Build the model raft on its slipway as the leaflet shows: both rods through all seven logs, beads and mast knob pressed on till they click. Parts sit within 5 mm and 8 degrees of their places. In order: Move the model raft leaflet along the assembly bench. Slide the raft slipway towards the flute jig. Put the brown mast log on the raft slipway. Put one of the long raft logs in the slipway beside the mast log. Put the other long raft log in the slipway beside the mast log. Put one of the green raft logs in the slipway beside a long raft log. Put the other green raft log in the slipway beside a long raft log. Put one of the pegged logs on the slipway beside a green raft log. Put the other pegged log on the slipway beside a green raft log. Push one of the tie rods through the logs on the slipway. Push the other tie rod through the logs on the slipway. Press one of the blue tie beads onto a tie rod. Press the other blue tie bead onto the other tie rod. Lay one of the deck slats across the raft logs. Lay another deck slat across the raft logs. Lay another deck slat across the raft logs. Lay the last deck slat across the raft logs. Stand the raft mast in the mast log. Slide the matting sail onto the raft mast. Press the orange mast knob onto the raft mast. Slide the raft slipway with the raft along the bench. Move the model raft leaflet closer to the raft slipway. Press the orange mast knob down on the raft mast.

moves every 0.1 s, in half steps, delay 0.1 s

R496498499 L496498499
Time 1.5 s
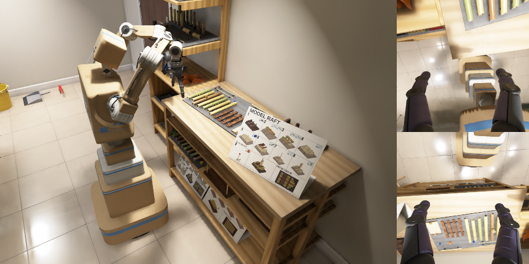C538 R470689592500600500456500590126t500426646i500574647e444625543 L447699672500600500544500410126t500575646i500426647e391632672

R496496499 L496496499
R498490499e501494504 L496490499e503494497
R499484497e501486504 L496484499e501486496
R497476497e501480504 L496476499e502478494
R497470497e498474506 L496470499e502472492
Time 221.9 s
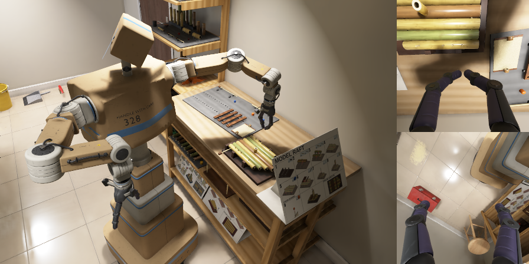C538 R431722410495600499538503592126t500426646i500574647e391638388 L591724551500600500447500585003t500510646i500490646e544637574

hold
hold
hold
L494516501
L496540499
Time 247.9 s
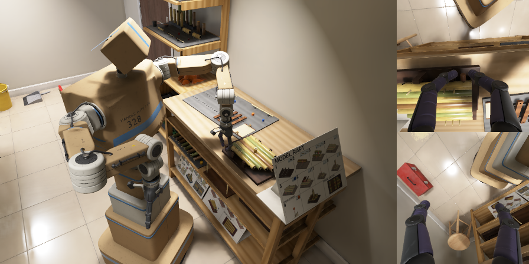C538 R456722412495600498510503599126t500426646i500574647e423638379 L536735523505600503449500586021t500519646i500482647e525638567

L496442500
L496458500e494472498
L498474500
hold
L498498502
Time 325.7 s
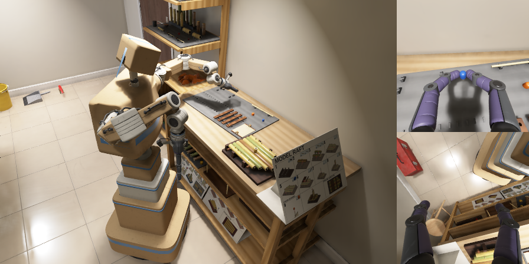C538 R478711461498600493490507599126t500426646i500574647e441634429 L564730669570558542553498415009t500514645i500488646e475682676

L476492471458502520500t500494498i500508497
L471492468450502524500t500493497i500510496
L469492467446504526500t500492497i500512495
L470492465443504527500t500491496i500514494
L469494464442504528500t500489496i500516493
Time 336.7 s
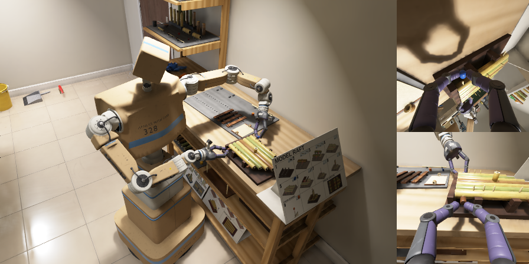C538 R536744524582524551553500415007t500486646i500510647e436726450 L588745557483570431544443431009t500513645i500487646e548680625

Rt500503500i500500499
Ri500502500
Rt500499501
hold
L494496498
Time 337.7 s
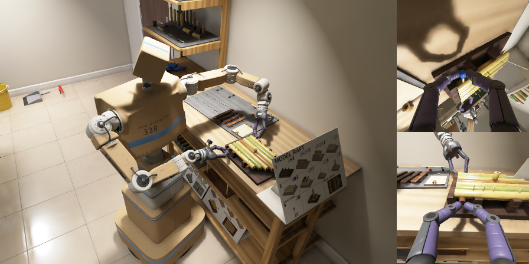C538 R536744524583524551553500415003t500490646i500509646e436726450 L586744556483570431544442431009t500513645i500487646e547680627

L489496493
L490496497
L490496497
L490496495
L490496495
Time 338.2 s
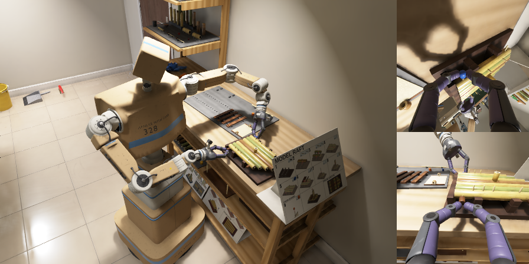C538 R536744524583524551553500415003t500490646i500509646e436726450 L584743554483571431543443430009t500513645i500487646e546680628

L490496497
L490498497
L490498495
L496496500t500494498i500510496
Lt500492497i500511496
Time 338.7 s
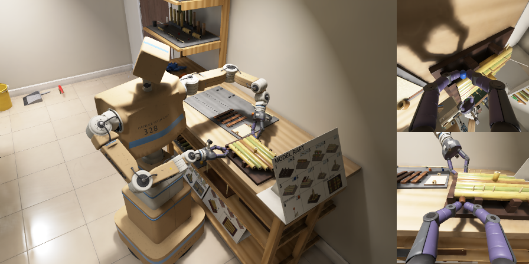C538 R536744524582524551553500415003t500490646i500509646e436726450 L583744554483571431543443430009t500514646i500488646e545680628

hold
hold
hold
hold
Lt500494498i500508497
L496496498t500495498i500507497
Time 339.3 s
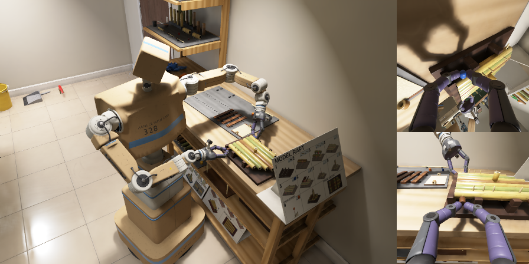C538 R536744524583524551553500415003t500490646i500509646e436726450 L583744554483571431543443430009t500513646i500488646e546680628

L494496498
L492496495
Lt500494498i500509497
L490496495t500492497i500511496
Lt500491496i500513495
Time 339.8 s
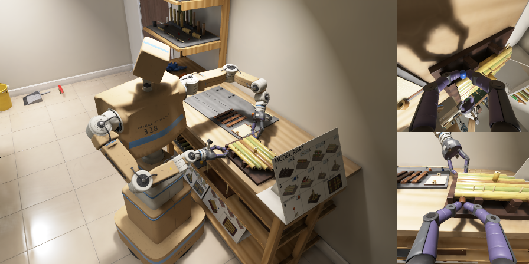C538 R536744524582524551553500415003t500490646i500509646e436726450 L583743554483571431543443430009t500513646i500488646e545680628

L490496495t500490496i500515494
Lt500489495i500517493
Lt500488495i500518492
hold
L496496500
Rt500499501
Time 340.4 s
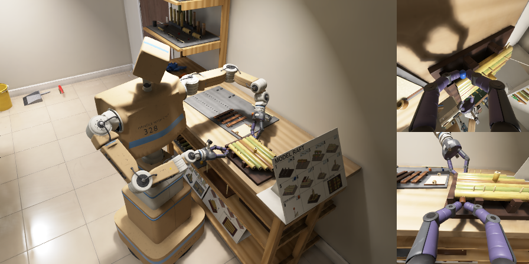C538 R536744524582524551553500415003t500490646i500510646e436726450 L582743553483571431543443430008t500513645i500488646e545680629

hold
hold
L496496500
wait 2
Rt500501500
hold
R494496498 Lt500494497i500510496
R485494493 Lt500499500i500501500
R481486490t500500499 Lt500502500i500498500
R483472491 Lt500503500i500497500
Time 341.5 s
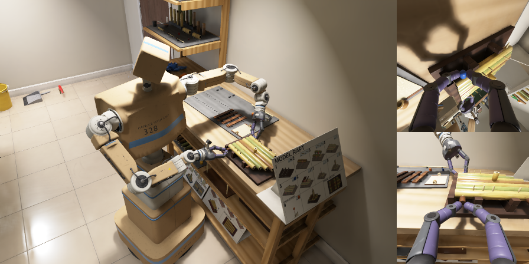C538 R534743523583524551553500415003t500490646i500510646e434726448 L582743553483571431543443430010t500514646i500487646e545680629

R489456493 L500496502
R490438495 L506492506
R492432497e518468481 L509484509i500498500
R494440498e517468483 L511474509
R494458498 L509458507i500499500
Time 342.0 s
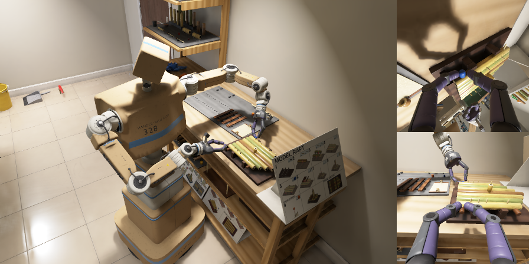C538 R532729522583524551553500415003t500490646i500510646e436720443 L585741555483571431543443430015t500516645i500485646e546679627

R496480498 L506440504t500501500i500498500
L502432504i500498501
L502438502
L500458500
L498478500
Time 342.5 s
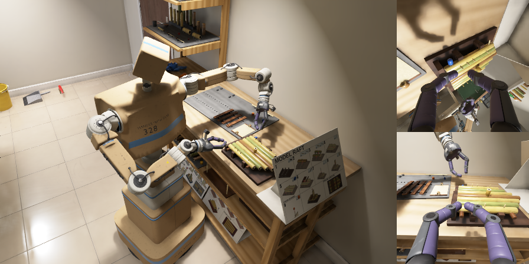C538 R532727521583524551553500415003t500490646i500510646e437719443 L587727556483571431543442431018t500517645i500482647e547676626

Lt500501501
hold
hold
R481494482494494504500 L500496504500490506500t500502500i500498500
R463490463485488509500 L503496510501480514500
R442486443477484512500e485432433 L505494516502470522500i500498500
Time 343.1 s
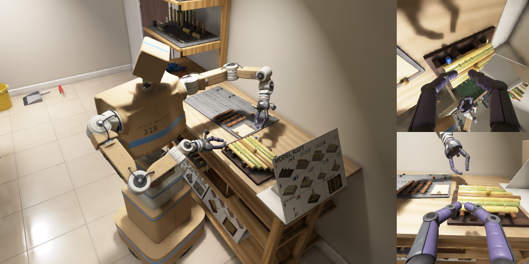C538 R530727519581527553555498417003t500490646i500510646e435716438 L587726557484570430549444433021t500519646i500482647e547676626

R429486428473480516500e480410424 L509494519502464526500t500501500
R420482416468476520500 L512492523502458530500
R419482413464472521500 L512492525501456532500
R417482411464472523500 L510494525501456534500
R417484413464474523500 L510496525499458532500
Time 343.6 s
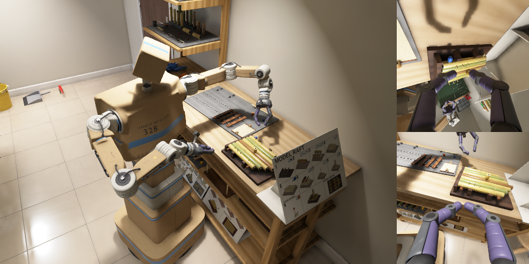C538 R512724501566550556570488429003t500490646i500510646e428696422 L591725562490568428579461452023t500520646i500480647e545676629

R417484413464474523500e460408469 L510494525499458532500
R416484415464472521500e466412477 L510494525499458534500
R417482413464472523500e467416485 L510494525497458534500
R416482415464474523500e470426494 L508496525497460534500e489498511
R416482415464474521500e470422500 L508494525495460534500
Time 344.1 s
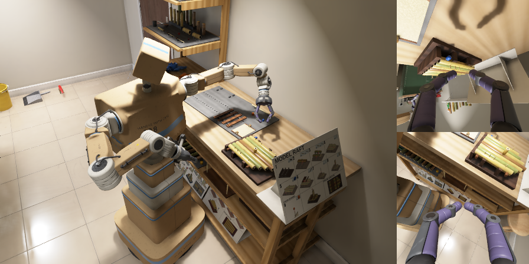C538 R490721479541577548587484453003t500490646i500510646e417674414 L594725568498566425599490488024t500520646i500480647e542678633

R416484415466474521500e467412507 L508494527495458534500
R415486413464474523500e461398515 L506498529495458536500
R416484417464474523500e466394527 L506496525493460536500
R414484415464472523500e467394538 L508498525493460536500
R416484415464474523500e468402544 L506498527493460536500
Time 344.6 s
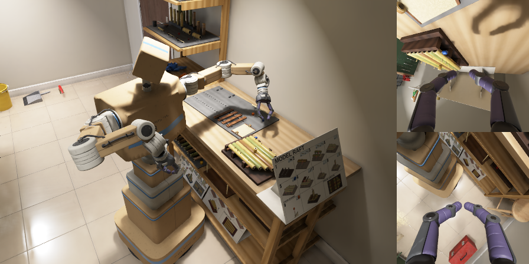C538 R467718456516595528597490478003t500490646i500510646e405651416 L597724575505563423594523525024t500520646i500480647e538677637

R420484419466476521500e474414548 L504498526491460535500
R426486426468478520500e481434543 L506498527489460537500
R440488443475482514500e490460529 L506498527489462537500
R457492459481486511500 L504498524489462537500
R478496478 L502498524489462535500
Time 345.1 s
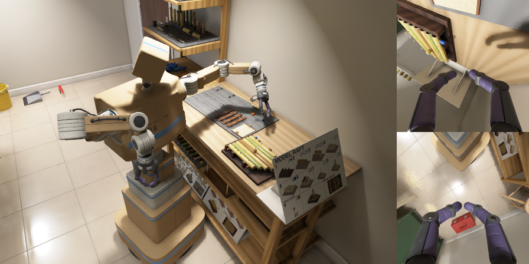C538 R448715436496600502600504500003t500490646i500510646e397633426 L600724582513560421566554552024t500520646i500480647e535678640

R491496493496498504500 L502500526489462535500
L504500526487462537500
L502502526485462537500
L502502526485462537500
L500502526485464537500
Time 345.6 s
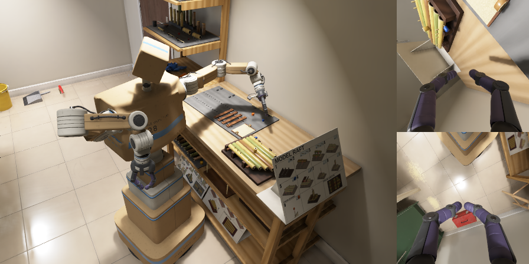C538 R445715433493600497600507503003t500490646i500510646e397631427 L602726590521557420518578560024t500520646i500480647e529680645

L500502526483464537500
L500502526483464537500
L500502524483466537500
L500504524481466539500
L498504524481466537500
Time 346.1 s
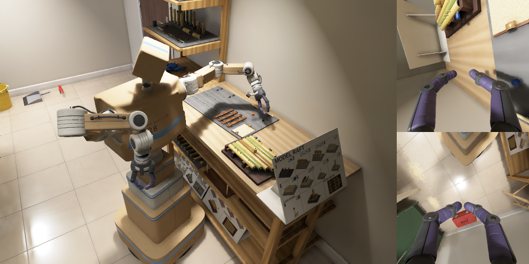C538 R445715434493600497600507503003t500490646i500510646e397631427 L603727596528554420476584548024t500520646i500480647e526682647

L496504524481466537500
L496506524479466536500
L498506524479468536500
L498506524479468536500e496522500
L496506524477468538500
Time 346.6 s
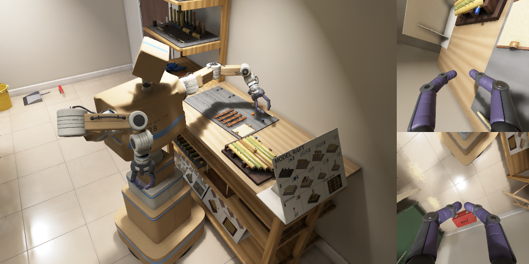C538 R445715434493600497600507503003t500490646i500510646e397631427 L604729603535549420433573516024t500520646i500480647e523687648

L494508524475468538500
L494508522477470536500
L494508522477470536500
L494508520475470536500
L494510520475470536500
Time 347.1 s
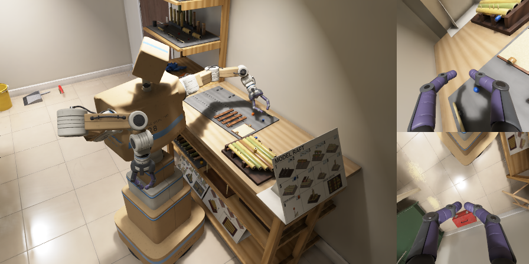C538 R445715434493600497600507503003t500490646i500510646e397631427 L603732609541546421414547483024t500520646i500480647e520691649

L494510522475472536500
L492510519475474534500
L493510517477474532500
L493506511482480525500
L495502510487486517500
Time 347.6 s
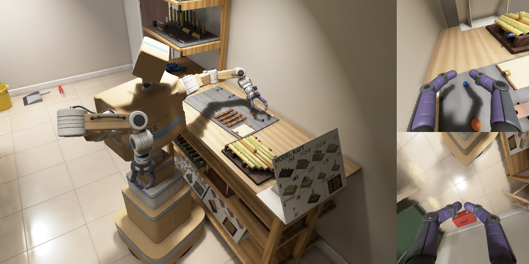C538 R445715434493600497600507503003t500490646i500510646e397631427 L602736614546543422412510453024t500520646i500480647e518696649

L498500506493494508500
L498498502498498504500
hold
hold
L501516490502500498500
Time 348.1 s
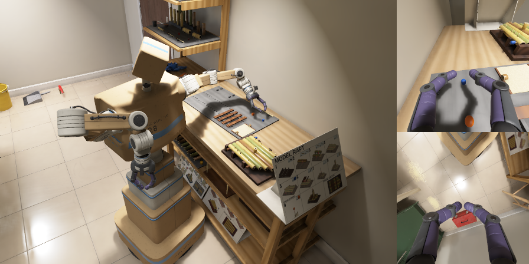C538 R445715433493600497600507503003t500490646i500510646e397631427 L602737616548542423415499447024t500520646i500480647e518697649

L507536483
L512544481
L509542485
L503534490
L498526496
